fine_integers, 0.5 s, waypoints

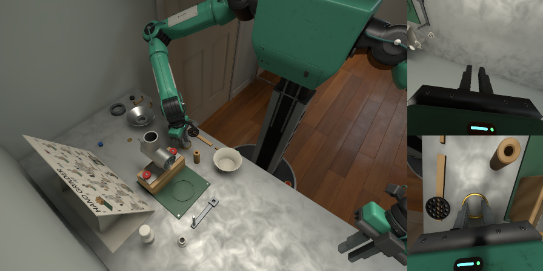R 441 -242 33, -7 19 -98, 94 34 0, 27. L 581 396 306, 40 -22 -89, 2 97 -23, 15. Base. Camera 890 218 864, -50 -39 -77, -63 77 2
44075,-24194,3289,-17072,-24243,-1770,2665,58065,39588,30565,-335,27071,-3178,1500,0,0,0

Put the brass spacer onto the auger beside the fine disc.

44202,-24349,3289,-17075,-24240,-1774,3176,58098,39519,30569,-333,27080,-3164,1500,1,27,5
